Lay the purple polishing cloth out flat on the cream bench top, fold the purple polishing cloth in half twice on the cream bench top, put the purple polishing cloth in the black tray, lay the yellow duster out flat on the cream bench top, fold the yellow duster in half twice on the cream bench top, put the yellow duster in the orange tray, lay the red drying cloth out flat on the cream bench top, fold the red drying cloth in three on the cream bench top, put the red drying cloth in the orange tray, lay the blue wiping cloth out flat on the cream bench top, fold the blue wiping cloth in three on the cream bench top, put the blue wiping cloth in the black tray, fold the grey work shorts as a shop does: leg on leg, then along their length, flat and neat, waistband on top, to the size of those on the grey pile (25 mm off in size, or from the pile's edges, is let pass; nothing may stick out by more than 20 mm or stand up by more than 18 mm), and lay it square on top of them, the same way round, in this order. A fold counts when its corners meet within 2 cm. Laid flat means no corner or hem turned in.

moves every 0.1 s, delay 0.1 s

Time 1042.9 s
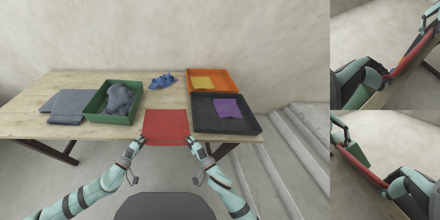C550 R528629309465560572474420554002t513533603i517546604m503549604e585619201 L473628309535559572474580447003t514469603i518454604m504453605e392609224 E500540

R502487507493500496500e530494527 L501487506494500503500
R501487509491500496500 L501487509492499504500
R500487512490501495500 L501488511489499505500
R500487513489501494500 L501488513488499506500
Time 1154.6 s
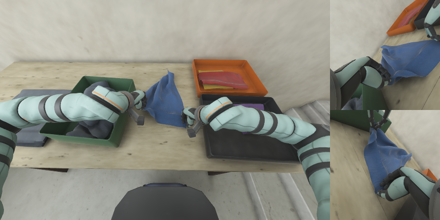C556 R522605304497599490462508592009t513529604i518550606m503550605e605575274 L477591317504599514472514405000t513465603i517453605m503453604e394559279 E500540

B458500500
B449500500
Ri500499499 B445501500
R500503500 L500501500500499500500 B445501500
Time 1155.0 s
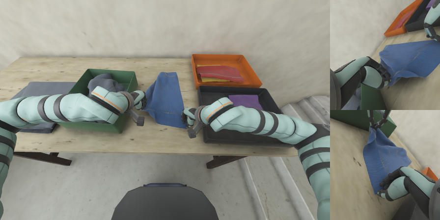C556 R523605304497599490462508592010t513529604i518550606m503552606e605575276 L477590316504599514472515405000t513465603i517453605m503453604e394559281 E500540

Rm500500501 B450500499
B459500499
Ri500501501 B471500500
B486500500
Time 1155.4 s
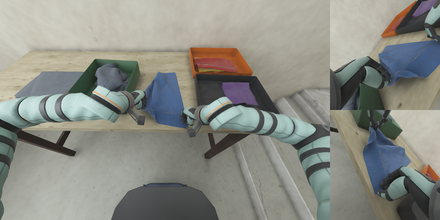C555 R523605305497599490462508592009t513529604i518549605m503551606e605576278 L477590317504599515473515405000t513465603i517453605m503453604e394560283 E500540

Rm500500499
hold
Rm501500500
Ri500501500
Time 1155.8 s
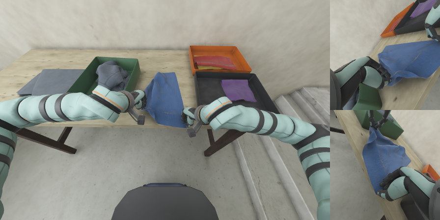C556 R522605305497599490462508592008t513529604i518549605m503549605e605575276 L477590317504599514473515405000t513465603i517453605m503453604e394559281 E500540

Rm500502501
Ri500501500
hold
hold
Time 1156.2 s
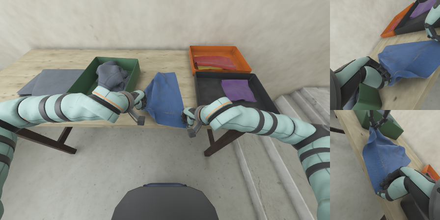C555 R523605305497599490462508592009t513529604i518550605m504550605e605575276 L477590317504599514473515405000t513465603i517453605m503453604e394559282 E500540

hold
Rm499502501 L500501499
Rm499502502e500499497 L500502499e500499498
Re499497493 Le500497495
R500503499i501501500e499495489 L500502499e501495492
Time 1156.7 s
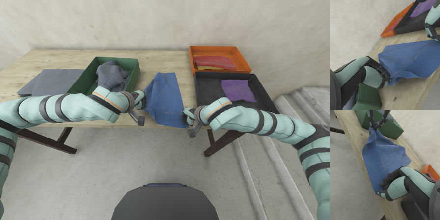C555 R523605305497599490462508592008t513529604i518550605m503549605e605576276 L477591317504599514473515405000t513465603i517453605m503453604e394560282 E500540

Re499493487 Le501493490
Ri500499500m500503501e498492485 Le501492489
Ri499500500e498491485 Le501491489
R500503499e498490486 L500501499e502490489
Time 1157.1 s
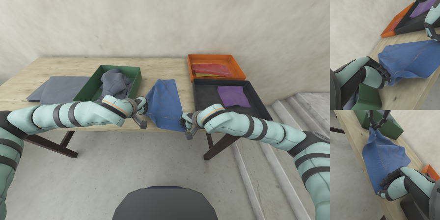C553 R522614310497599490462508592009t513529604i518550605m503549605e605581276 L477600322504599514473515405000t513465603i517453605m503453604e394566283 E500540

R500502499e498490487 Le502490490
Rm501503501e498491489 L500501499e501491492
Re499493493 L500500499e501493494
R500501500
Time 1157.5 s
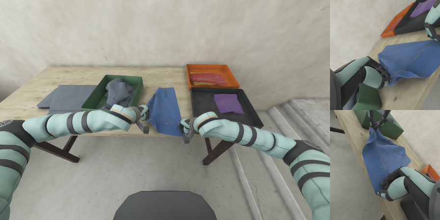C550 R522624315497599490462508592009t513529604i517550605m503550605e604587276 L477610327504599514473515405000t513465603i517453605m503453604e395571284 E500540

Rm500503502
hold
Ri501500500
hold
